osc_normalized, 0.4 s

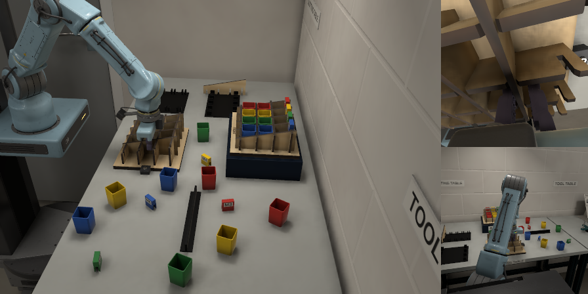R 530 -212 51, 0 0 -100, -1 -100 0, 15. Base. Camera 777 -1248 731, -2 83 -55, 100 4 2

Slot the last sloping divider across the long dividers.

[0.013, 0.041, 0.290, 0.000, 0.000, 0.000, 0.60, 0.000, 0.000, 0.000]
